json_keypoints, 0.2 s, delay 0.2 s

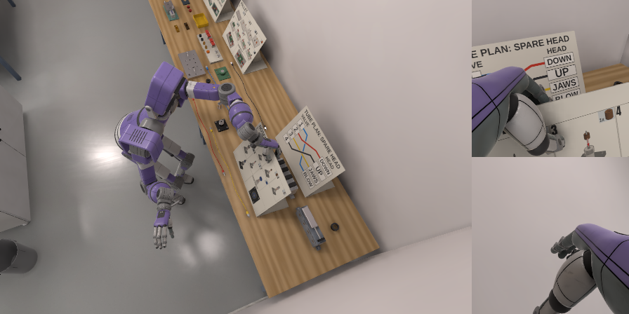R 360 -562 197, 44 -76 -48, 3 -53 85, 96, tips 15 -12 123, 21 106 124, 4 106 125, -13 107 122. L 713 -28 232, 34 -37 -86, -81 -58 -7, 29, tips 15 -21 124, 21 -64 125, 4 -65 125, -12 -62 122. Base. Camera 702 -704 1514, -12 44 -89, 95 31 2
{"right": {"points": [307.5, -471.3, 254.8, 358.9, -531.6, 147.6, 361.9, -592.7, 246.2], "thumb": [15.0, -12.1, 123.0], "index": [21.1, 105.7, 124.2], "middle": [4.0, 106.4, 125.3], "ring": [-12.5, 106.8, 121.6]}, "left": {"points": [672.0, 16.3, 335.6, 693.1, -42.7, 230.4, 732.7, -14.3, 233.7], "thumb": [14.9, -20.8, 124.2], "index": [20.9, -64.5, 125.2], "middle": [4.2, -64.8, 124.8], "ring": [-12.4, -61.7, 121.7]}, "base": [0.0, 0.0, 0.000]}

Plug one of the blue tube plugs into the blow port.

{"right": {"points": [307.4, -471.3, 254.9, 358.8, -531.6, 147.8, 361.8, -592.7, 246.4], "thumb": [14.9, -12.0, 123.1], "index": [21.1, 105.6, 124.3], "middle": [3.9, 106.3, 125.3], "ring": [-12.6, 106.7, 121.6]}, "left": {"points": [671.9, 16.2, 335.8, 695.2, -41.1, 230.7, 730.4, -15.9, 233.7], "thumb": [14.6, -20.5, 124.1], "index": [20.9, -58.1, 125.2], "middle": [4.2, -58.4, 124.8], "ring": [-12.4, -53.7, 121.8]}, "base": [0.0, -0.2, 0.000]}
